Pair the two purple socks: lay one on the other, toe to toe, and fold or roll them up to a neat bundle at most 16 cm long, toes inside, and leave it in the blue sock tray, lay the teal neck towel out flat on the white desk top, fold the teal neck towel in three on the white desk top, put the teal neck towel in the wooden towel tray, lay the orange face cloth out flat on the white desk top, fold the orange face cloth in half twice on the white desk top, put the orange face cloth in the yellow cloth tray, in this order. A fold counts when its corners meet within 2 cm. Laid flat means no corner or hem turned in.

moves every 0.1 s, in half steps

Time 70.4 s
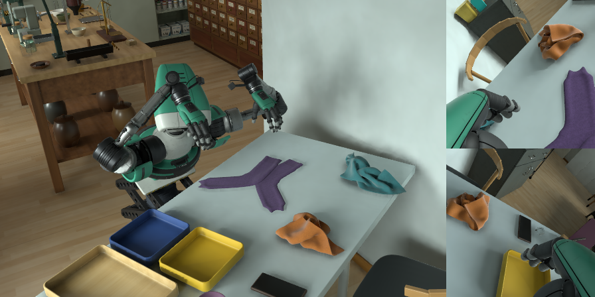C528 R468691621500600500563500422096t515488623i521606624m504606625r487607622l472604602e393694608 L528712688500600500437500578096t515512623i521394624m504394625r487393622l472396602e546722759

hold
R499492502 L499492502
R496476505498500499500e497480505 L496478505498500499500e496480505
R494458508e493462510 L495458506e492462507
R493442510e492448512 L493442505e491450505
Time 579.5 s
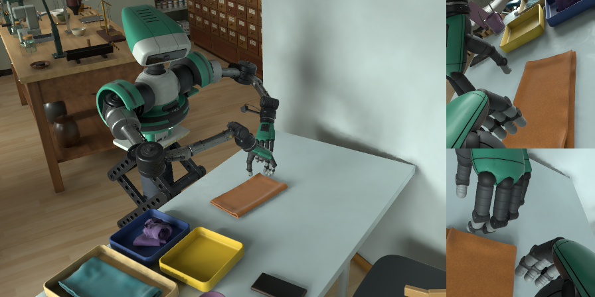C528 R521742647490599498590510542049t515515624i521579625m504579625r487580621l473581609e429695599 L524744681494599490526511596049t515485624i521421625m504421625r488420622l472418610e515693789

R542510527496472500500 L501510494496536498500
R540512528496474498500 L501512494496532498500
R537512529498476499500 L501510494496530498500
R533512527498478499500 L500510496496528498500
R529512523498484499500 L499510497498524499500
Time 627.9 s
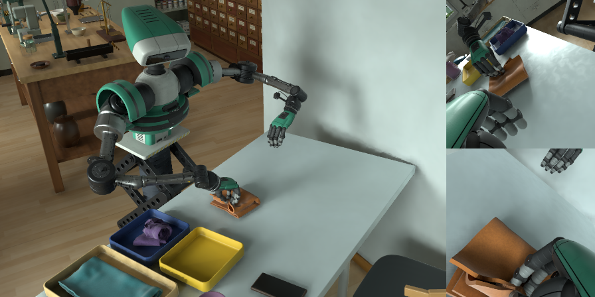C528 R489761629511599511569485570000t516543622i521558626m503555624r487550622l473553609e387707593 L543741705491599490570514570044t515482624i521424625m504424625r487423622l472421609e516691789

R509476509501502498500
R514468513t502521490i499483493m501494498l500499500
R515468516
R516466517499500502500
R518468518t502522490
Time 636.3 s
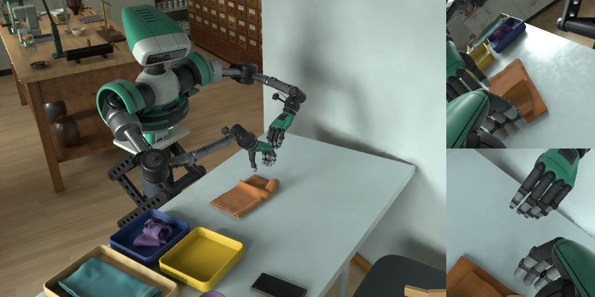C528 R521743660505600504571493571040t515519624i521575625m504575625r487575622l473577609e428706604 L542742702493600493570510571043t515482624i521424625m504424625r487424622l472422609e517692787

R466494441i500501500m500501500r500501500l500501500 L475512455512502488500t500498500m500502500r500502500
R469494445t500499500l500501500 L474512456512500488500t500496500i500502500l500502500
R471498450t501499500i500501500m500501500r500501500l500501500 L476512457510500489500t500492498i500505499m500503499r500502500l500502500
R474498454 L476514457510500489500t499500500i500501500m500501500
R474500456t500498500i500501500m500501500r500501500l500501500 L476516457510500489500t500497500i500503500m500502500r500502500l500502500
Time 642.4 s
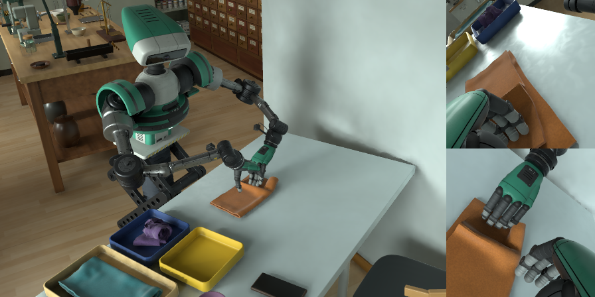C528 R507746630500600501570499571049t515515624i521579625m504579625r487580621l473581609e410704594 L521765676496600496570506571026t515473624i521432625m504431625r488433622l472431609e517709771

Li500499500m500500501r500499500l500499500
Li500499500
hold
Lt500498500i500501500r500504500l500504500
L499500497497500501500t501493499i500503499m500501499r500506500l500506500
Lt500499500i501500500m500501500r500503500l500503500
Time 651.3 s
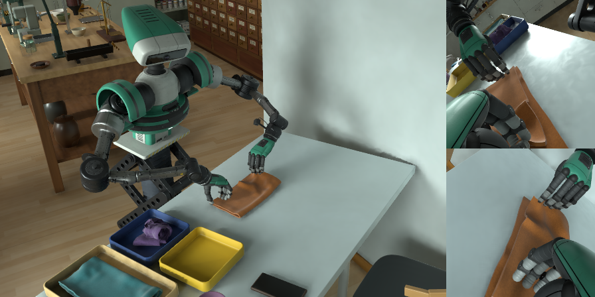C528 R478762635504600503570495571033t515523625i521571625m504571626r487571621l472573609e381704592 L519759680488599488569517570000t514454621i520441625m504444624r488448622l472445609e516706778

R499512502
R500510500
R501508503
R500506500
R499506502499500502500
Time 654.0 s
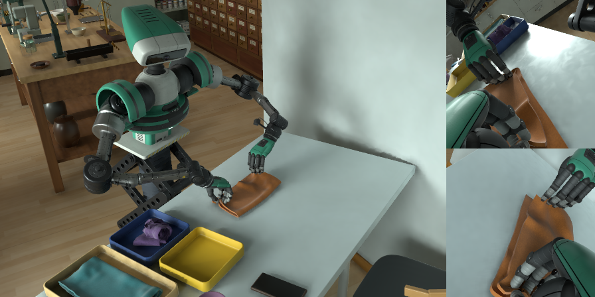C528 R480766636504600504570495571001t516544620i521560625m504559624r487558621l472560609e383706593 L519759680488599488569517570000t514454621i520441625m504444624r488448622l472445609e516706778

R501500503496500503500t501509497r500498500l500498500
Rt501507498i500492498l500498500
R502502501499500502500t501505499i500494498r500498500
Rt501503500m500499500
Rt501501501i500496499l500499500
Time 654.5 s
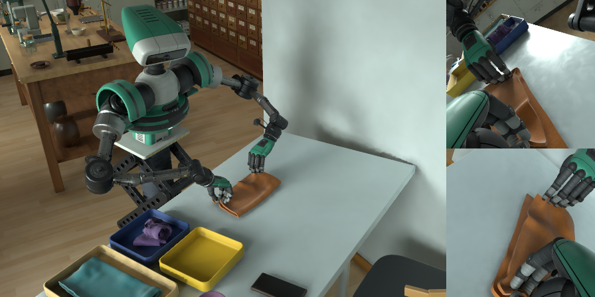C528 R480765636502600503570496571001t515543622i521560625m504558624r487556621l472558609e384707593 L519759680488599488569517570000t514454621i520441625m504444624r488448622l472445609e516706778

Rt500499501i500497500m500500501r500499500
Rt500498501l500499500
Rr500498500l500498500
hold
Rt501499500
Ri500499500
Rt501499501
R499500502t501499501r500502500l500502500
R499498502498502499500t501497501i500500499r500504500l500504500
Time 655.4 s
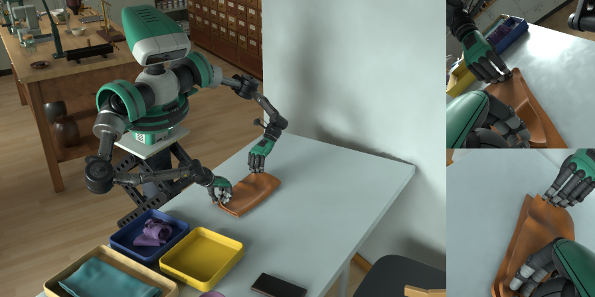C528 R480765637502600503570496571005t514538624i521558626m504558624r487554621l472556609e384707593 L519759680488599488569517570000t514454621i520441625m504444624r488448622l472445609e516706778

R500498500i500501500m500501501r500505500l500505500
R500496500t501497500i500501500l500504500
Rm500501501
R502496501t500499500i500499500
R502496501t500501500
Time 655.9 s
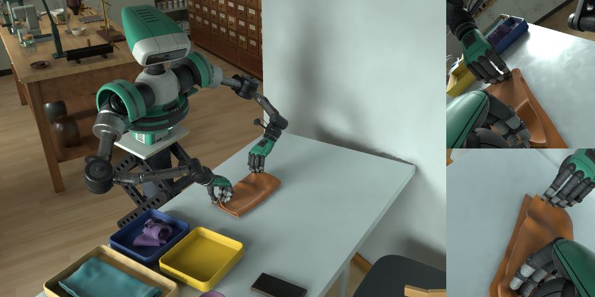C528 R480765637503600502571497571009t515534624i521559625m504558625r487559621l473561609e384706593 L519759680488599488569517570000t514454621i520441625m504444624r488448622l472445609e516706778

R500494500t500501500
hold
R500496500
R502494501
hold
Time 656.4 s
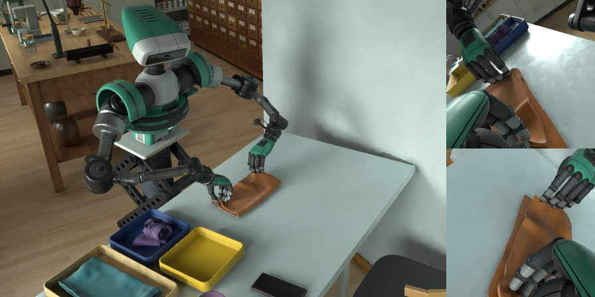C528 R480764637503600502571497571008t515535624i521558625m504559626r487559621l473561609e384706593 L519759680488599488569517570000t514454621i520441625m504444624r488448622l472445609e516706778

R500496500
hold
hold
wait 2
R500502500
R499504502
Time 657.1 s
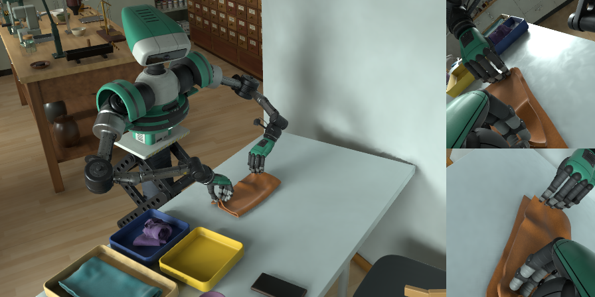C528 R480763637503600502571497571008t515535624i521558625m504559626r487559621l473561609e384706593 L519759680488599488569517570000t514454621i520441625m504444624r488448622l472445609e516706778

R499504502502498501500
R499504502
hold
Rm500499500r500498500l500498500
R502500501t500505499i500498499m500498499r500494500l500493500
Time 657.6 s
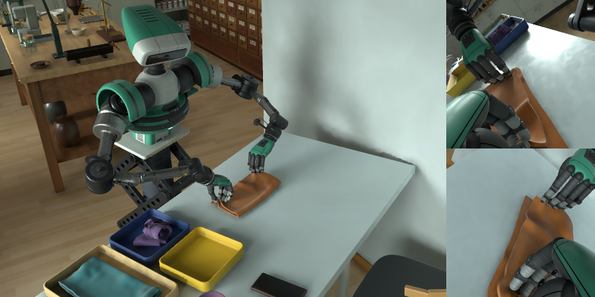C528 R480764637502600503570496571008t515535624i521558625m504558626r487558622l472561609e385706593 L519759680488599488569517570000t514454621i520441625m504444624r488448622l472445609e516706778

R501500503t501510497i500495498m500497498
R501500503t501516494i500492497m500495498
R501500503t502521491i499489496m501494498r500498500
Rt503522490i499488495m501494498
R502500501i499487495
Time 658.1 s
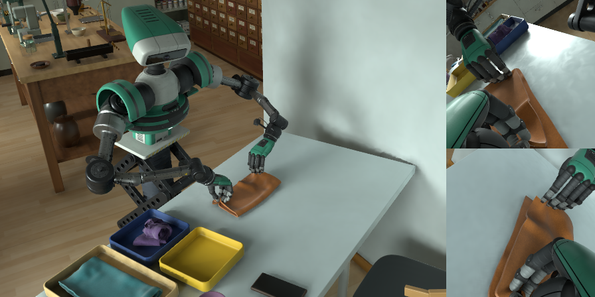C528 R481764637502600503570496571000t516542623i521556624m504555624r487553622l473555609e385707593 L519759680488599488569517570000t514454621i520441625m504444624r488448622l472445609e516706778

Rt503522490r500499500
Ri499486495m500494498l500499500
Rr500499500
Rt502522489m500494497r500499500
Ri499485494m500494497r500498500l500499500
Rl500499500
R500498500t503523489
hold
R500496500
R497496501
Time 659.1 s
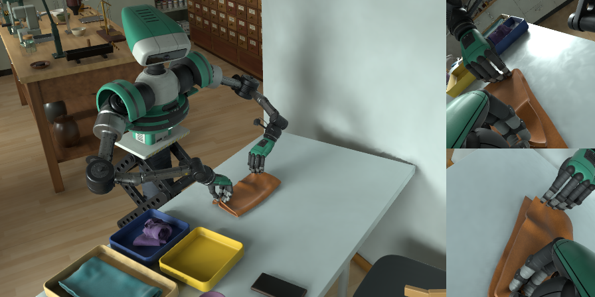C528 R481764637502600503570496571000t516542623i521556625m504553624r487550622l473553609e385707593 L519759680488599488569517570000t514454621i520441625m504444624r488448622l472445609e516706778

R497494501
R498494499
R500492500
R498492499
hold
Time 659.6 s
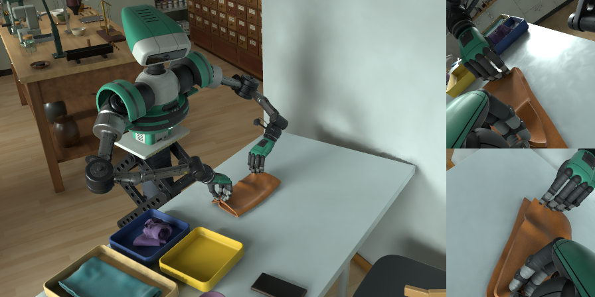C528 R481763637502600503570496571000t516542623i521556625m504553624r487550622l473553609e385706593 L519759680488599488569517570000t514454621i520441625m504444624r488448622l472445609e516706778

hold
hold
R500496500501500498500 L498500504
R498492499504498495500 L498500504499498502500
R497490496505496494500 L498498504499496502500
R495492496505496494500 L498498504499496502500
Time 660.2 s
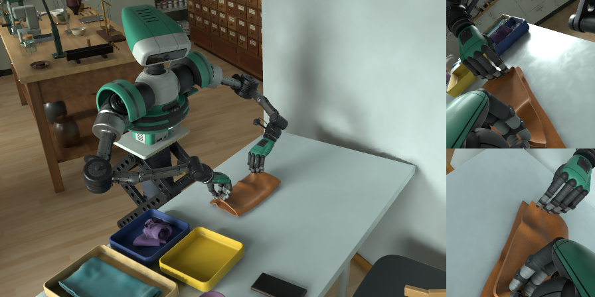C528 R480761637504600505569494572000t516542623i521556625m504553624r487550622l473553609e383705593 L519759680488598488569518571000t514454621i520441625m504444624r488448622l472445609e516705779

R495494496504496495500 L498498504497496501500
R495496497506496496500 L498498504
R495496497506496496500 L497498505499496502500
R495498497506498496500 L497500505
R495498497504498495500 L497500505499496502500
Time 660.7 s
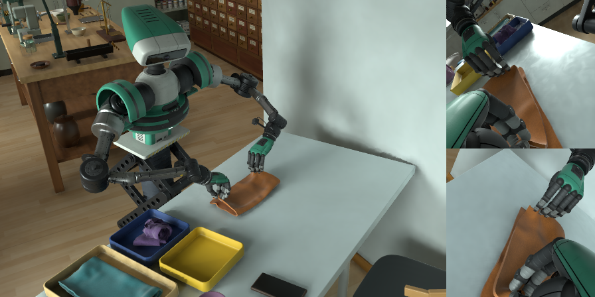C528 R479760636508599510567487574000t516542623i521556625m504553624r487550622l473553609e381705593 L518759681487598486566519573000t514454621i520441625m504444624r488448622l472445609e515704781

R495500497505496494500 L497500505
R493500497505496494500l500499500e490492497 L498502508498496499500
R493502497506496496500 L498502508500496500500
R493500497504496495500 L498504508499496502500
R495502497504498495500 L499504506
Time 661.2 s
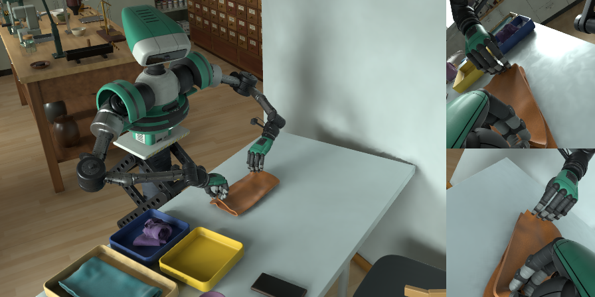C528 R478760636512598515563481575000t516543623i521557625m504553624r487550622l473552609e378704593 L518760683487598485563520575000t514454621i520441625m504444624r488448622l472445609e514703783

L499504506
R498500499502500501500
hold
hold
L500498500500498500500
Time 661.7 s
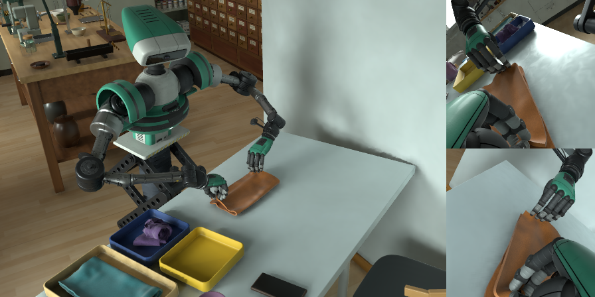C528 R477760636513598516563479575000t516543623i521557625m504553624r487550622l473552609e377704593 L517760684486598484563521575000t514454621i520441625m504444624r488448622l472445609e514703784

hold
hold
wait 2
R497500501500498500500 L497502501
R497502501 L496502500
R497502501500498500500 L495504502500498500500
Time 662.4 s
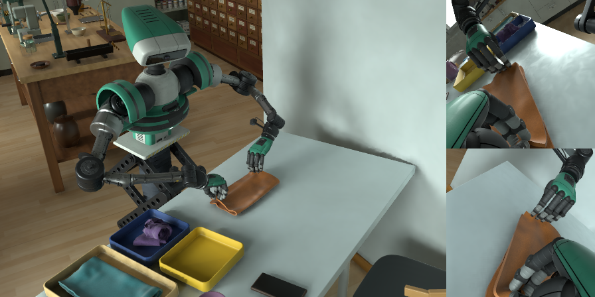C528 R477760636513598516562479575000t516543623i521557625m504553624r487550622l473552609e377704593 L517760684487598484563521575000t514454621i520441625m504444624r488448622l472445609e514703784

R497502501500498500500 L495502502
R497502501 L496504503498498499500
R497502501500498500500 L496504503498498499500
R497504501 L496504503
L496504503
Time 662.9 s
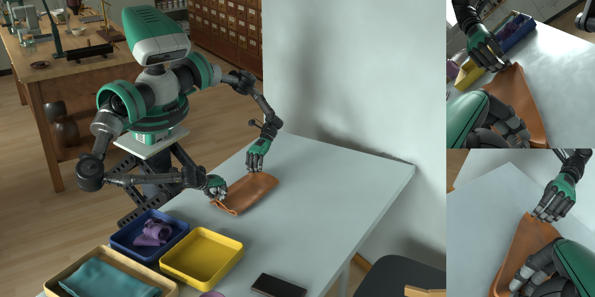C528 R477761636513598516561480576000t516543623i521557625m504553624r487550622l473552609e377704593 L516761684487598483561521576000t514454621i520441625m504444624r488448622l472445609e513703786

R497504501 L497504501
R497504501 L497504501
R499504502 L496506503
R500504500 L496508503
R499506502 L496508503
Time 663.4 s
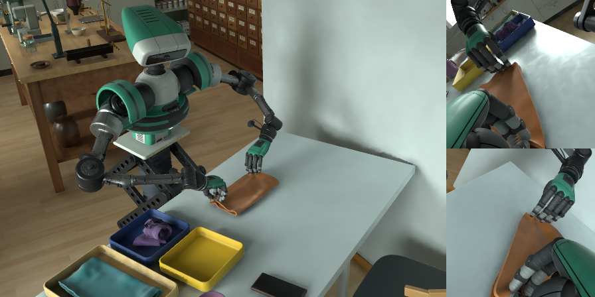C528 R476762636513598516561479576000t516543623i521557625m504553624r487550622l473552609e377704593 L515763685487598483561521576000t514454621i520441625m504444624r488448622l472445609e513703786

L497506501
hold
R500500500
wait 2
R501500498498500499500t502520491i499486495m501495498r500501500l500501500 L502500501502500501500t503488495i500512496m501505498
R499502497497500501500t501510496i500492497m501499499r500504500l500504500 L503502504503500499500t503490496i500511497m501504499
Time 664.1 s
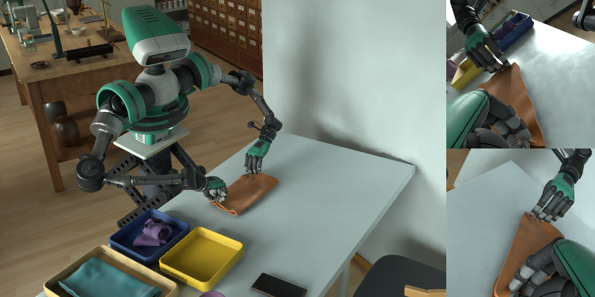C528 R476763636513598516561480576000t516542623i521557625m504553624r487550622l473552609e377704593 L515764685487598484561521576000t515454621i521441625m504444624r488448622l472445609e513703786

R499502497496500503500t499498501i500499500m500503501r500507500l500506500 L503502504505500498500t502495498i500508497m501503499r500498500l500499500
R499502497496500503500t499493502i500502500m500505501r500508500l499508500 L503502504506500496500t501505501i500503499m500499500r500495500l500495500
R499502497495500502500t499491502i500503500m500506501r500507500l500507500 L503500504506500496500t500512503i500498500m500496501r500492500l500494500
R496502498494500504500t499492501i500502500r500503500l500504500 L503500504504500495500t500512503l500494500
R496500498493500505500t500494500i500503500m500504500r500504500l500504500 L503500504504500495500t500512502i500495500m500494500r500494500l500494500
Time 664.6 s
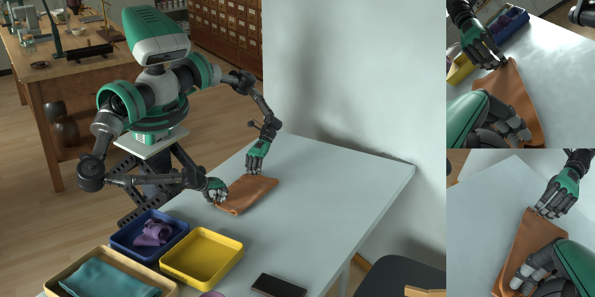C528 R476764635510599512562485577011t515533625i521560625m504560625r487559622l473561609e378704593 L516764686490599488562515577010t515465624i521440625m504440626r488440622l472439609e513703785

R497500496496500505500t500499500i500501500m500501500r500502500l500502500 L504500502504500495500t500505501i500497500m500497500r500497500l500497500
R497500496494500504500t500498500i500504500m500503500r500504500l500504500 L504500502507500495500t500504500i500497500m500497500r500496500l500496500
R497502496493500505500i500502500 L502500501507500495500i500498500m500498500l500497500
R496500498493500505500t500496500i500504500m500504500r500504500l500504500 L502500501507500495500t500503500i500497500m500497500r500497500l500496500
R496500498495500506500t500498500i500501500m500501500r500501500l500501500 L500502500506500496500t500502500m500498500l500498500
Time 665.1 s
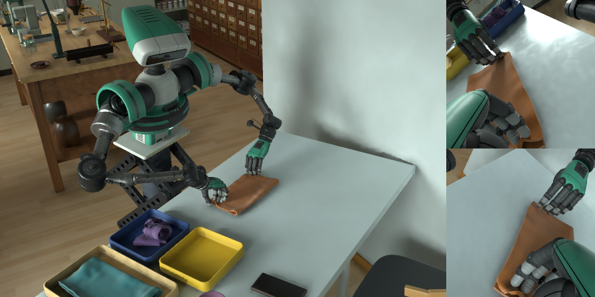C528 R475764634506600506562491578019t515530625i521564625m504564625r487564622l473566609e379704593 L517765686494600494562508578020t515471624i521436625m504436625r488435622l472433609e514703785

R497498496496500505500t500496500i500504500m500504500r500504500l500504500 L500500500504500495500t500503500i500497500m500497500r500497500l500497500
R499498497496500505500t500499500i500502500m500502500r500501500l500501500 L501500503504500495500
R499500497494500504500t500495500i500505500m500505500r500505500l500505500 L501498503504500495500t500503500i500496500m500496500r500496500l500496500
R496500498494498504500t500499500i500501500m500501500r500501500l500501500 L501498503506500496500i500498500m500498500r500498500l500498500
R497498496496500505500t500494500i500505500m500505500r500505500l500506500 L502498501504500495500t500504500i500496500m500496500r500497500l500496500
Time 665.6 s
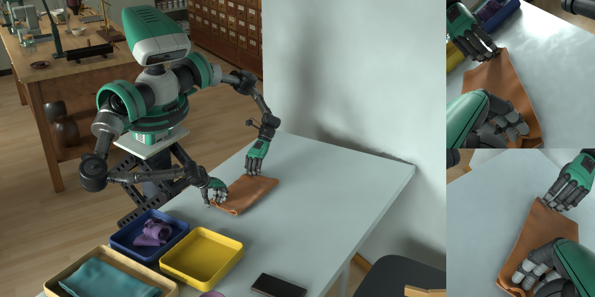C528 R474764633502600502562497578027t514526625i521568625m504568625r487568622l473570609e380704592 L517765687498600498562503578027t515474624i521432625m504432625r487431622l473429609e515702784

R497498496496500505500t501499500i500501500m500501500r500501500l500501500 L504500502504500495500t500502500i500498500m500498500l500498500
R497500496496500503500t501494500i500506500m500506500r500506500l500506500 L503500504504500495500t500504500i500496500m500496500r500496500l500496500
R496500498495500502500t500499500i500501500m500501500r500501500l500501500 L503498504505500498500i500498500m500498500r500498500l500498500
R497500496494500504500t500494500i500506500m500506500r500506500l500506500 L503498504505500498500t500504500i500496500m500495500r500496500l500496500
L503498504504500497500
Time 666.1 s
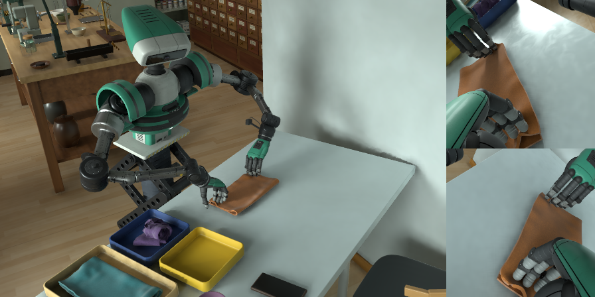C528 R473764632499600498562503578038t515521625i521574626m504574625r487574622l473576609e381703592 L518764688501600502562498578037t515479624i521427625m504427625r487427622l473424609e515702783

R499500497 Lm500498500
R498500499 L500500500501500498500
hold
hold
hold
R499498502496500503500 L500498500503500499500
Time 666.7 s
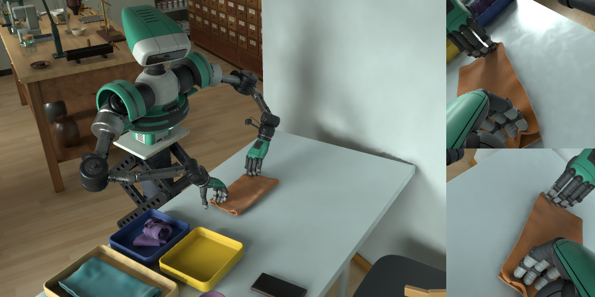C528 R473764632499600498562503578043t515518625i521576625m504576625r487577622l473579609e381703592 L518764688502600503562497578039t515480624i521426625m504426625r487425622l473423609e515702783

R499496502495500506500 L500494500504500495500
R499494502493500505500 L498494499505500494500
R497494501495500506500 L498494499505500494500
R497496501496500505500 L498496499506500496500
R496498503496500505500
